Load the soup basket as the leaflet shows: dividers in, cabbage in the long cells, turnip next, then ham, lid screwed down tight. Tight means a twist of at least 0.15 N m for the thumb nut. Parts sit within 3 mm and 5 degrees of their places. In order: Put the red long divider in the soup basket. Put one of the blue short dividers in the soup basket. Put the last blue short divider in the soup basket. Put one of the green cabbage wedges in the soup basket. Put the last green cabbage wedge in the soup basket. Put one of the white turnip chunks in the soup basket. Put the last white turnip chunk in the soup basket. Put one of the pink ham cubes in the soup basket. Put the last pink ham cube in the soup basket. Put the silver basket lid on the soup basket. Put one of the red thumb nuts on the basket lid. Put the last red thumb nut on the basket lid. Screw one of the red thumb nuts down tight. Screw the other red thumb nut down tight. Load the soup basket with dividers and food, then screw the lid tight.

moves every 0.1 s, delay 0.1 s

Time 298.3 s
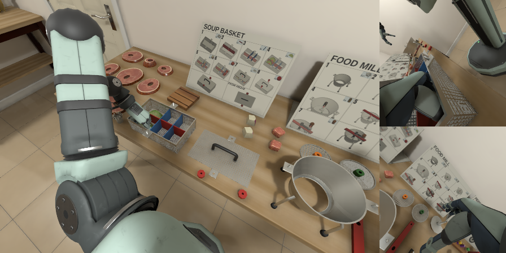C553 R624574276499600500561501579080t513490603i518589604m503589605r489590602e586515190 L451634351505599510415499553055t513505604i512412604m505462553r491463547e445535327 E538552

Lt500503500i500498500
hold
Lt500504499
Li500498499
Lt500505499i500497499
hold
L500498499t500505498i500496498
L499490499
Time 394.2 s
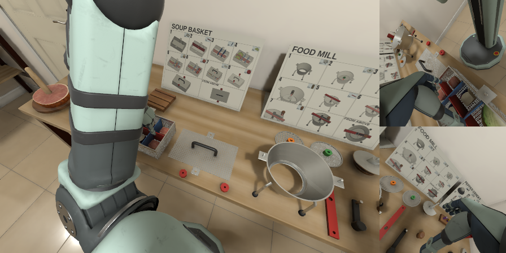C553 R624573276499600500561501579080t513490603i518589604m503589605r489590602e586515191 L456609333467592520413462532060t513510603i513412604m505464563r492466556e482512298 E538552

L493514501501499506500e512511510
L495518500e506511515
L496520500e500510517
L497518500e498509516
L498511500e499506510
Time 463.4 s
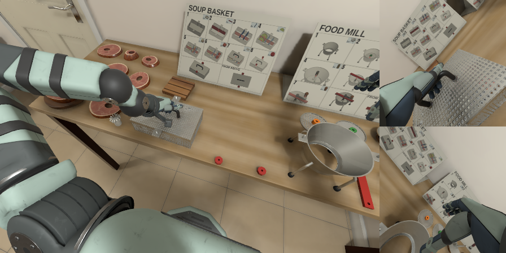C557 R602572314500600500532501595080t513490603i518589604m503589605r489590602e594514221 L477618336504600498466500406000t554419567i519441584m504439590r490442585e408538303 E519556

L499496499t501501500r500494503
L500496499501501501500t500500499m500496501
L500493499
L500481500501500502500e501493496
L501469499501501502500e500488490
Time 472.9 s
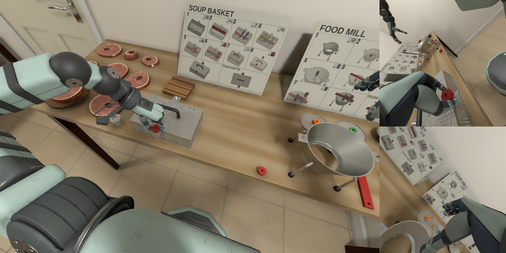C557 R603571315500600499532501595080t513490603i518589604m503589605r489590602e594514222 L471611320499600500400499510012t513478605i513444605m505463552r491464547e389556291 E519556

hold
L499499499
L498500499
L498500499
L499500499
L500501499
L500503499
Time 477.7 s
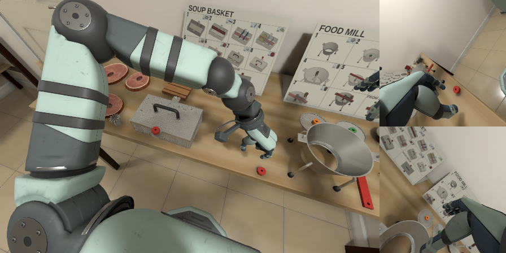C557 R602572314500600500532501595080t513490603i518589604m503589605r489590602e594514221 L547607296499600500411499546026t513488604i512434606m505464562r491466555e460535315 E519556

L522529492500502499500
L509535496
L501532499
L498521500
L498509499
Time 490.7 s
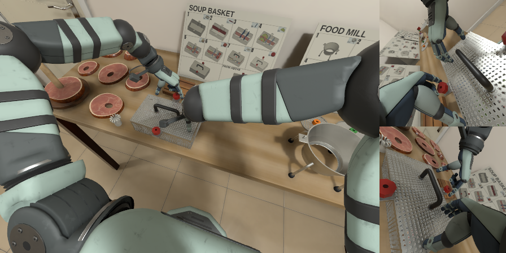C557 R497615332500600499487501599070t513498604i518580606m503581605r490581602e544525273 L479614360489599501401489510060t513511603i513412604m506464562r491466555e420540311 E519556

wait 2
R501501499
R501504499
R500506498
R500506498
R501507498
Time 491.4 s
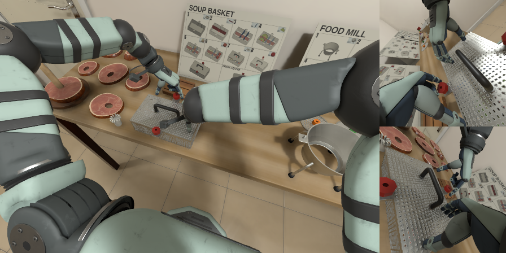C557 R497616332500600500487500599070t513498604i518580606m503581605r490581602e544525274 L479614360489599501401489510060t513511603i513412604m506464562r491466555e420540311 E519556

Rm500500501
hold
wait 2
R501508498i500501499
R501510498t500501501
R501511497m501502502
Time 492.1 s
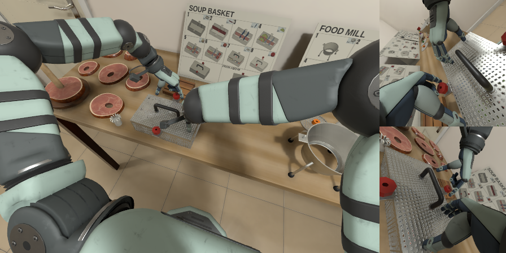C557 R497616333500600501487499599070t513497604i518580605m503580604r490581602e544526275 L479614361489599501401489510060t513511603i513412604m506464562r491466555e420540312 E519556

hold
R501512496t500503501i500500501
hold
R501512496498499500500t500503500m500504502
Rt500501500m500502501
Rt500507501i500496500m500499501
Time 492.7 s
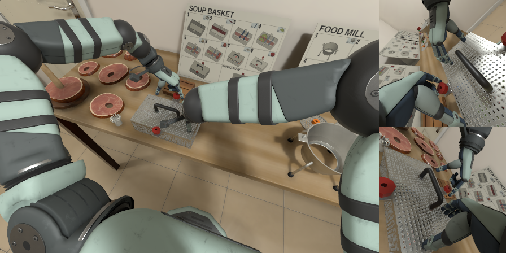C557 R497616333500600501488499599071t513497605i518581606m503579605r490581602e544526275 L479614361489599501401489510060t513511603i513412604m506464562r491466555e420540312 E519556

Rt500514502i500492501m500497501
hold
Rt500513501
R501513497t500513501
Rt501517501i500493500m500496500
Rt501516501
Rt501514501i500495500
Rt501512501m501498501
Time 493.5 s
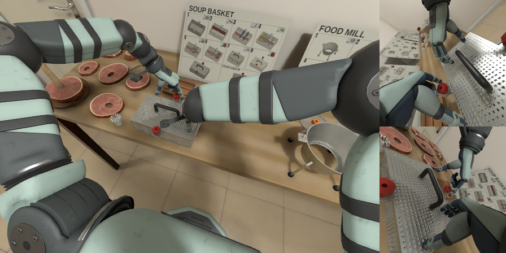C557 R496616333499600500487499599067t512498605i517577606m503579605r490581602e544526275 L479614361489599501401489510060t513511603i513412604m506464562r491466555e420540313 E519556

Rt501508501i500498501m501500501
Rt501505501i500499501
Rt500503500i500501500m500501501
Ri500500499
Rt500506501i500499500m500500501
Rt501505501i501500500
Rt501504500i500501500m500501500
Rt500503500m500502501
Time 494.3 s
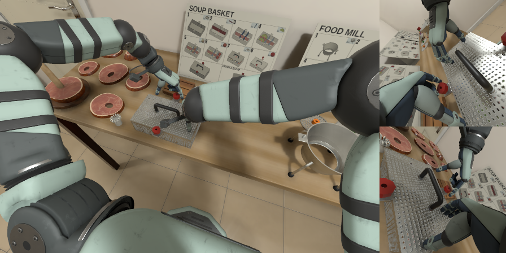C557 R496616333499600500487499599067t512498605i518578606m503578604r490581602e544526275 L479614361489599501401489510060t513511603i513412604m506464562r491466555e420540313 E519556

Rt500502500i500502500
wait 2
L499500501e498504501
Rt501501501 L497501502
L495501502
Rt501501500 L495500500
L494500496
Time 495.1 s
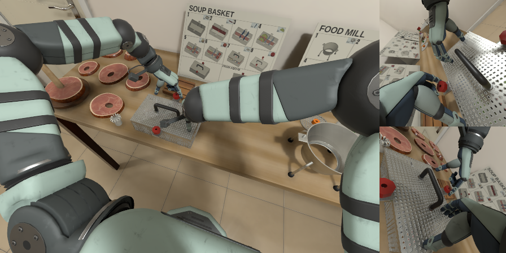C557 R496616333499600501487499599068t512498605i517578606m503578605r490581602e544526275 L478614361489599501401489510061t513511603i513411603m506464562r491466555e420541313 E519556

Rt500502500 L492500492
L490499491
L489499493i500506502
L489500497
Ri500501500 L490500501i499507502
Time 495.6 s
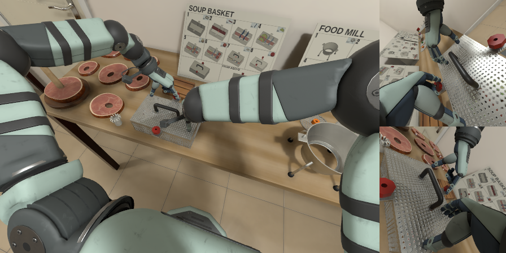C557 R496616333499600501487499599068t512498604i518579606m503578604r490581602e544526275 L474613358489599501401489510062t513511603i514408602m506464562r491466555e415541310 E519556

L492500505
Rt501501500 L495500507i499501500
L499500509i499499500
L502500510i500497500
L506500510i499496499
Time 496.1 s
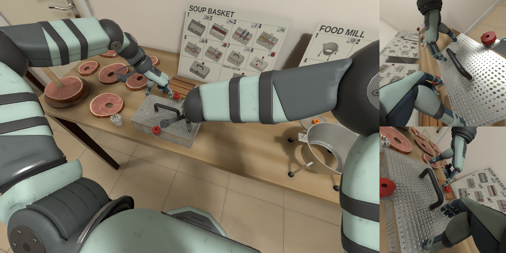C557 R497616333499600501487499599068t512498604i517579606m503578604r490581602e544526275 L470613361489599501401489510058t513511603i513415605m506464562r491466555e415541310 E519556

L509500510i498495498
L511500509i498493497
L513500507i498490496
L514500503i498486495
L513500499i500485494
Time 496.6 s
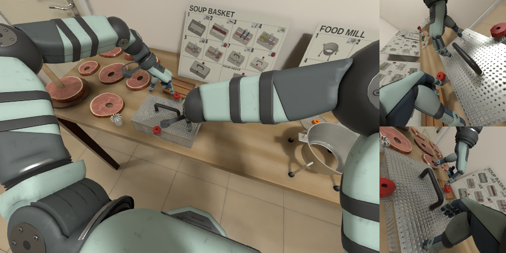C557 R497616333499600501487499599068t512497604i517579606m503578604r490581602e544526275 L473614365489599501401489510056t513511603i512420606m506464562r491466555e421541313 E519556

L510500495i502487495
L506500492
L502499490i503494497
L499500488i503497499
L496500488i502499500
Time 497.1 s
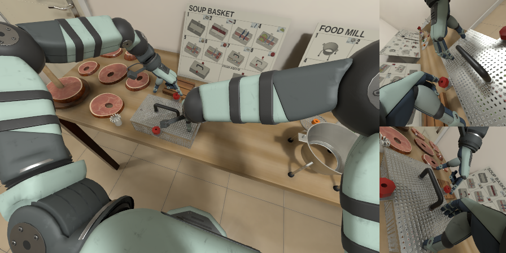C557 R496616333499600501487499599069t512497604i518579606m503578604r490581602e544526275 L477613363489599501401489510063t513511603i512406601m506464562r491466555e420541313 E519556

L494501489i502501501
L492501492i501503501
L491500494i500505502
L490500497i500506502
L491500500i499505502
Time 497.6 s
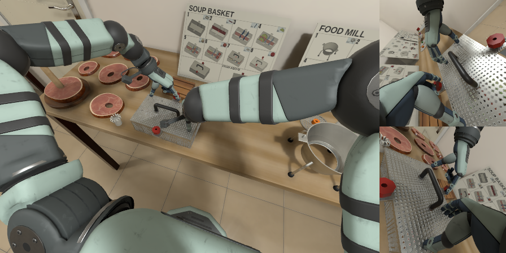C557 R496616333499600501487499599069t512497604i518579606m503578604r490581602e544526275 L473614358489599501401489510063t513511603i514406602m506464562r491466555e415540310 E519556

L494500504i499505502
L496500507i499503501
L499500509i499501500
L502499511
L505500512i497498499
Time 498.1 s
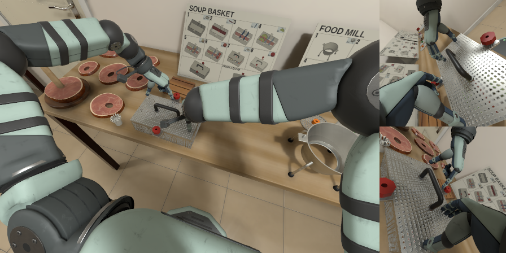C557 R497616333499600501487499599069t512498604i518580606m503578604r490581602e544526275 L470614360489599500401489510059t513511603i515413604m506464562r491466555e415541310 E519556

L509501512i497495498
L512500509i497493497
L514499506i497491497
L514499502
L513499499i500490497
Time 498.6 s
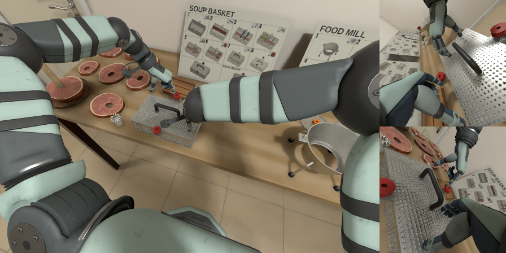C557 R497616333499600501487499599069t512497604i517579606m503578604r490581602e544526275 L473614365489599501401489510056t513511603i511420605m506464562r491466555e421541313 E519556

L510500495i502494498
L507500492i502498500
L502500491i503502501
L499500490i502505502e491502497
L496500488i503507502
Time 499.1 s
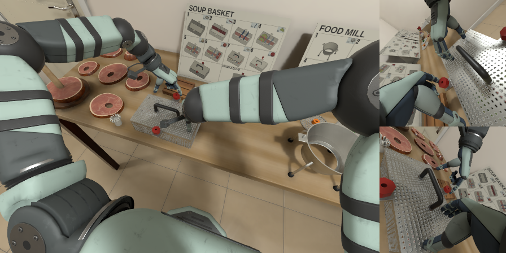C557 R496616333499600501487499599069t512497604i518579606m503578604r490581602e544526275 L477613363489599501401489510061t513511603i511410603m506464562r491466555e421541313 E519556

L493500488i503509503
L490500491i503512504
L488500494i501514504
L488500498i499513503
L490501501i499509502
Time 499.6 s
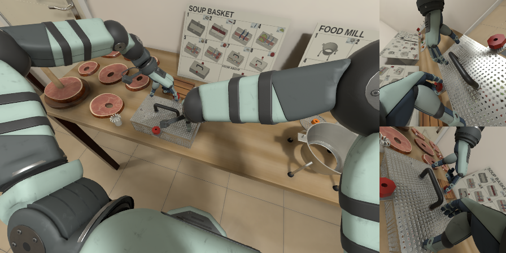C557 R496616333499600501487499599069t512498604i518580606m503578604r490581602e544526275 L474613358489599501401489510058t513511603i516416605m506464562r491466555e415541310 E519556

L493500503i498493499
L496500505i499489498
L499500508i499490497
L501500510
L505500511i499496499
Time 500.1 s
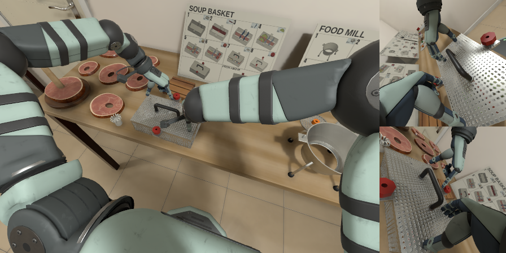C557 R497616333499600501487499599069t512497604i517580606m503578604r490581602e544526275 L470614360489599501401489510058t513511603i514415605m506464562r491466555e415541310 E519556

L508500510i499494498
L511500509i499492497
L513500507i498489496
L514500503i498485495
L513500499i500485494
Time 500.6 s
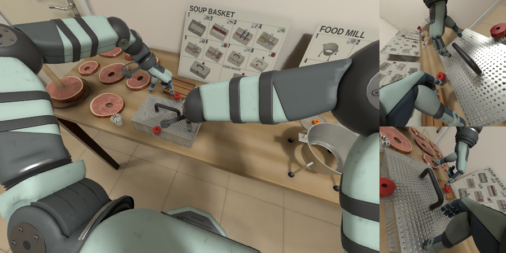C557 R497616333500600501487499599069t512497604i517580606m503578604r490581602e544526275 L473614365489599501401489510056t513510603i512419606m506464562r491466555e421541313 E519556

L510500494i502488495
L506500492i502493497
L502499491i502501501
L499500490i501506503
L497500490i500507503
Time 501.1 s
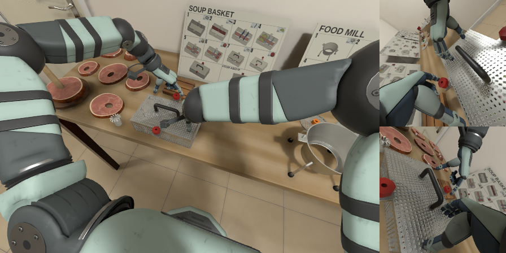C557 R496616333499600501487499599069t512497604i518580606m503578604r490581602e544526275 L477614363489599501401489510064t513511603i513404601m506464562r491466555e420541313 E519556

L494501490
L491501491i500506503
L489501493i501507503
L489501497i500509503
L489501501
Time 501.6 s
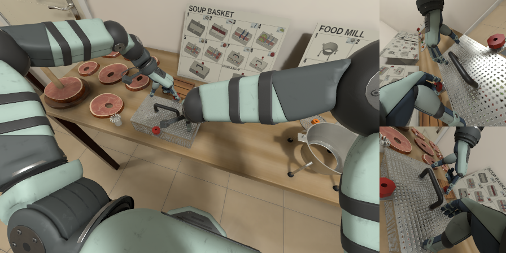C557 R496616333499600501487499599069t512497604i518580606m503578604r490581602e544526275 L474614358490599501401490510062t513511603i514408603m506464562r491466555e415541310 E519556

L492500504
L496499505i500495499
L499499503i500493498
L500500501
hold
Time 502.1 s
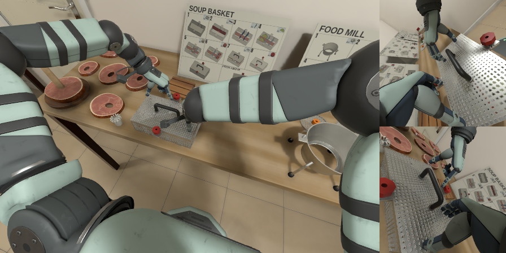C557 R497616333499600501487499599069t512497604i518580606m503578604r490581602e544526275 L470614359489599501401489510059t513511603i513415605m506464562r491466555e414541309 E519556

hold
Li500498499
Li500497499
L501500501
L502501501
L502501501
Li499496498
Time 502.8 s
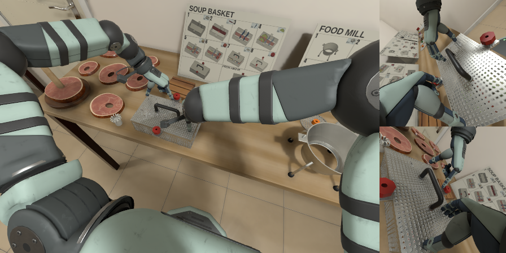C557 R497616333499600501487499599069t512497604i517580606m503578604r490581602e544526275 L470614360489599501401489510059t513511603i513413605m506464562r491466555e415541310 E519556

hold
hold
L502500505i498494498
L504500510i498493497
L507500512
L510500511i497490496
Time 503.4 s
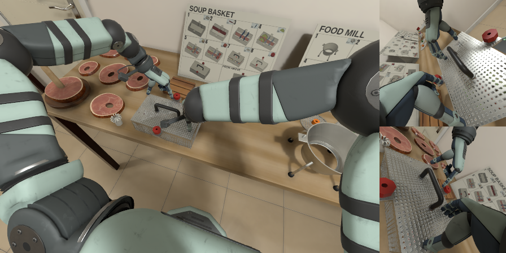C557 R497616334500600501487499599069t512497604i517580606m503578604r490581602e544526276 L471614362489599501401489510058t513511603i514416606m506464562r491466555e417541311 E519556

L512500509i497488495
L513499507i497485494
L514499502i499484494
L512500498i502488495
L508500495
